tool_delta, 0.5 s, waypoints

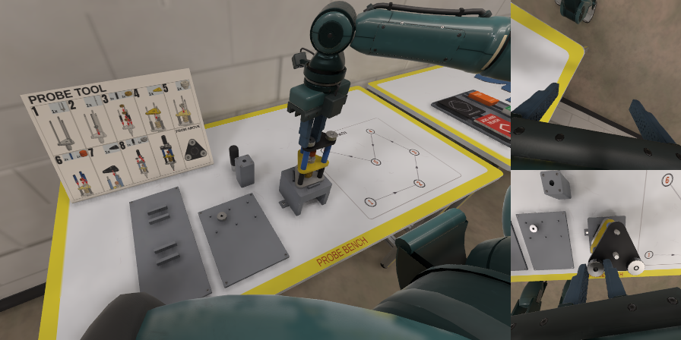R 117 315 402, -1 100 0, 82 1 58, 25. L -433 388 -13, 0 100 0, -74 1 -68, 110. Base. Head -26 46. Camera 1355, 0 72 70, 100 0 0

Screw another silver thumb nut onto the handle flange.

R500500501500500601476 L500500500 B500500500
